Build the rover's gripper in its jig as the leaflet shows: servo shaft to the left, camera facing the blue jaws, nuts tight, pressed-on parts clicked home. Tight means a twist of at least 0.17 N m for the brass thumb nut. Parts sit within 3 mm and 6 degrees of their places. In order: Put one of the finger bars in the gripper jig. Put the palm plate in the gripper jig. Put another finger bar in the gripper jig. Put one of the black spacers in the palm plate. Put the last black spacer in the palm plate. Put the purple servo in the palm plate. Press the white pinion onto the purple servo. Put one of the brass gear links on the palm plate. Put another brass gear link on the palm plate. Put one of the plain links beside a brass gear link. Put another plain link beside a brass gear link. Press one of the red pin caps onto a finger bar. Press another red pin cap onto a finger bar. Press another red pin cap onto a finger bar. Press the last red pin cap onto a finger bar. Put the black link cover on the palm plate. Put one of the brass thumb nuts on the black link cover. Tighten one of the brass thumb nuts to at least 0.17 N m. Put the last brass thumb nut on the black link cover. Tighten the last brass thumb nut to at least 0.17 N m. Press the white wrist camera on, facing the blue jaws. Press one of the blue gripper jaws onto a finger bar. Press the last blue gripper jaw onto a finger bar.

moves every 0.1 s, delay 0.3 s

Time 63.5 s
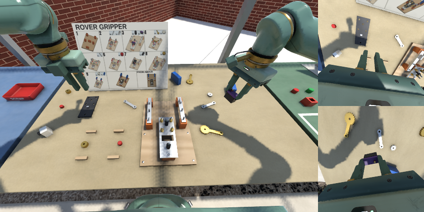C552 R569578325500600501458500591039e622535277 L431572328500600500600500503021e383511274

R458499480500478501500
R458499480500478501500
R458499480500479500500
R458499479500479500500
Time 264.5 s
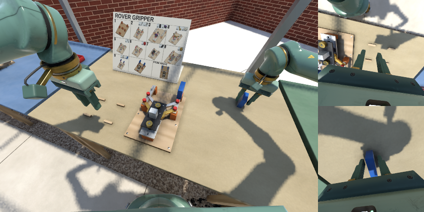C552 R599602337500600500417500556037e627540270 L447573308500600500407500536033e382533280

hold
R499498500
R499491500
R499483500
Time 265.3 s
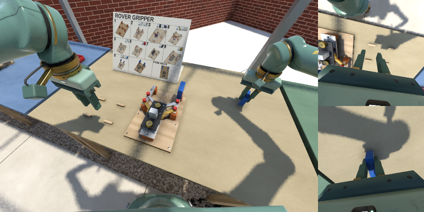C552 R599598337500600501417499556019e627539270 L447573308500600500407500536033e382533280

R500499500
hold
R500496499
R499483500
R497468500
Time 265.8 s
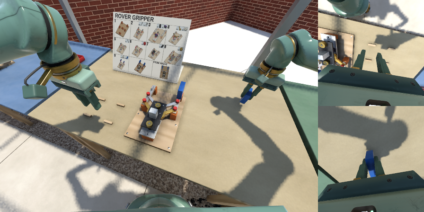C552 R599595337500600500417500556019e627537270 L447573308500600500407500536033e382533280

R489457500500499499500
R479454501
R467463502499498500500e487480515
R457475503499497500500
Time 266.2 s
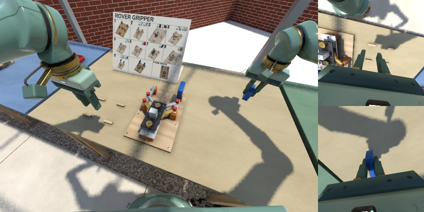C552 R598588337500600501417499556019e627535270 L447573308500600500407500536033e382533280

R451487504500497500500
R447496504500497500500
R446500505500496501500
R447500505500496501500
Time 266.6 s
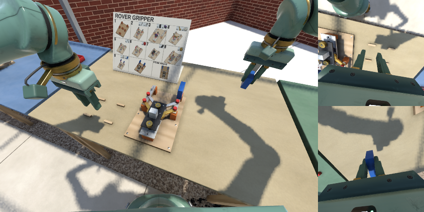C552 R585572338501600500416500554019e621527277 L447573308500600500407500536033e382533280

R448500505500497501500
R448499505501497500500
R448499505501496500500
R449499506500496500500
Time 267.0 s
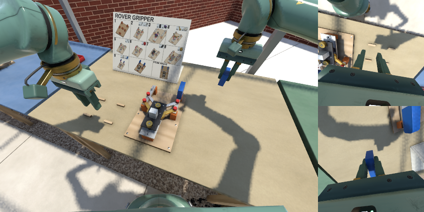C552 R562571341501600500413501549019e610526288 L447573308500600500407500536033e382533280

R449499506500497501500
R449499505501497501500
R450500505501496500500
R451501505501496500500
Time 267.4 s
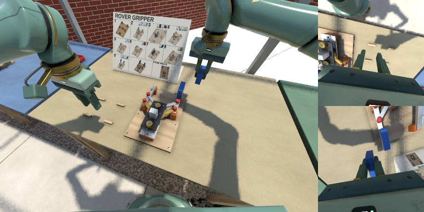C552 R539571343501600500410501544019e594525298 L447573308500600500407500536033e382533280

R451502505501497501500
R453503505500497501500
R458505504500497500500
R464509503501497500500
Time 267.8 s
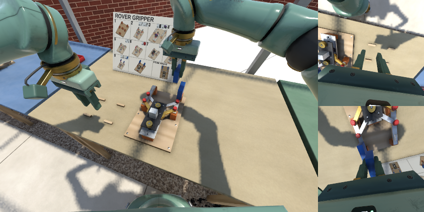C552 R517571346501600500408501540019e575524304 L447573308500600500407500536033e382533280

R475514502
R486519502
R494520501
R499517501
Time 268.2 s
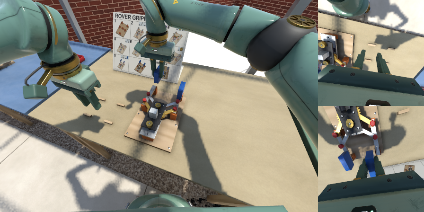C552 R498574348501600499407501536019e556526306 L447573308500600500407500536033e383533280

R501509500
R501502500
hold
R500500499
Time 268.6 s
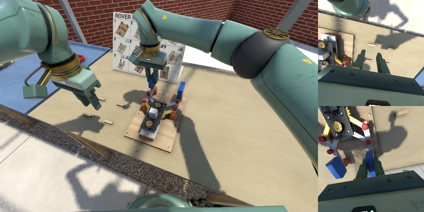C552 R494582349501600500406501535019e552531306 L447573308500600500407500536033e382533280

hold
R499500500500499500500
R498501501
R498504501
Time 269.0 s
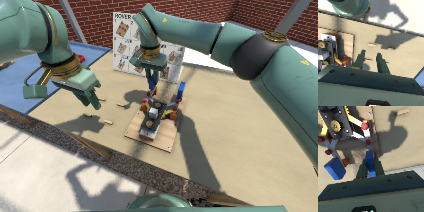C552 R494583349501600500406501535019e552531306 L447573308500600500407500536033e382533280

R499506500
R500508500
R500509500
R500506500
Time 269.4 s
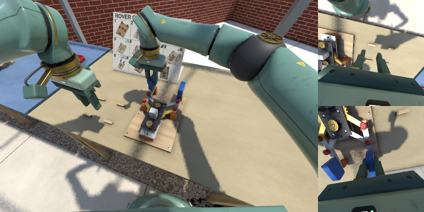C552 R494585349501600500406501534019e551532306 L447573308500600500407500536033e382533280

hold
hold
R500501500
R500503500
